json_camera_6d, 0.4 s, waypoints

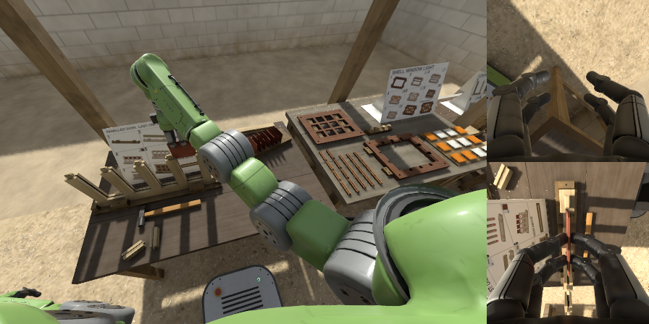R -242 -75 650, 0 63 78, 27 75 -60, 0, tips 18 -5 146, 18 9 146, -18 8 146, -18 -6 145. L -721 505 598, -15 59 79, -85 -49 20, 50, tips 18 33 147, 18 -33 146, -18 -33 146, -18 33 147. Base. Head -14 53. Camera 1539, 0 -61 -80
{"right": {"position": [-0.242, -0.075, 0.650], "rotation": [0.964, -0.211, 0.164, 0.267, 0.751, -0.604], "gripper": 0.000, "thumb": [0.018, -0.005, 0.146], "index": [0.018, 0.009, 0.146], "middle": [-0.018, 0.008, 0.146], "ring": [-0.018, -0.006, 0.145]}, "left": {"position": [-0.721, 0.505, 0.598], "rotation": [-0.503, 0.645, -0.575, -0.851, -0.486, 0.199], "gripper": 0.050, "thumb": [0.018, 0.033, 0.147], "index": [0.018, -0.033, 0.146], "middle": [-0.018, -0.033, 0.146], "ring": [-0.018, 0.033, 0.147]}, "base": [0.000, 0.000, 0.000], "head": [-0.247, 0.919]}

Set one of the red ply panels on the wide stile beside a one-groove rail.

{"right": {"position": [-0.244, -0.016, 0.727], "rotation": [0.964, -0.211, 0.164, 0.267, 0.752, -0.603], "gripper": 0.000, "thumb": [0.018, 0.025, 0.126], "index": [0.018, -0.035, 0.113], "middle": [-0.018, -0.036, 0.113], "ring": [-0.018, 0.034, 0.113]}, "left": {"position": [-0.721, 0.505, 0.599], "rotation": [-0.503, 0.645, -0.575, -0.851, -0.486, 0.200], "gripper": 0.050, "thumb": [0.018, 0.033, 0.147], "index": [0.018, -0.033, 0.146], "middle": [-0.018, -0.033, 0.146], "ring": [-0.018, 0.033, 0.147]}, "base": [0.000, 0.000, 0.000], "head": [-0.247, 0.919]}
